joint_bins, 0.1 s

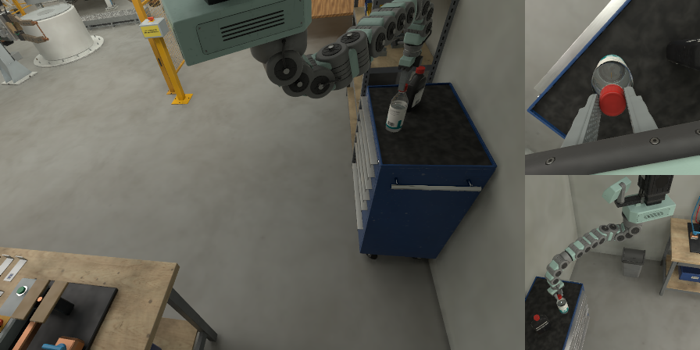R joints 11 35 -18 -4 8 -28 86, 758 177 243, 1 0 -100, 88 48 1, 34. Torso joints 528. Base. Camera -159 -715 976, 15 67 -73, 93 -35 -14

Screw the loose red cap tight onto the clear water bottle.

126 128 129 127 128 129 148 0 128 128 128 128
